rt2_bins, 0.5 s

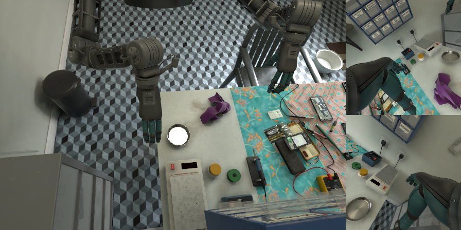R 617 -57 273, 0 -1 -100, 100 0 0, 96, tips 15 -29 113, 21 121 115, 4 122 116, -13 122 112. L 480 385 279, 1 -6 -100, -99 13 -2, 96, tips 15 12 123, 21 -106 124, 4 -106 125, -13 -107 122. Base. Camera 861 -62 859, -40 10 -91, 10 99 7

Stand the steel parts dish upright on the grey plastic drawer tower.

0 122 181 61 127 128 132 0 128 129 128 128 127 128 128 128 128 128 128 128 104 115 93 114 124 97 0 128 128 128 128 128 128 128 128 128 128 128 128 128 128 128
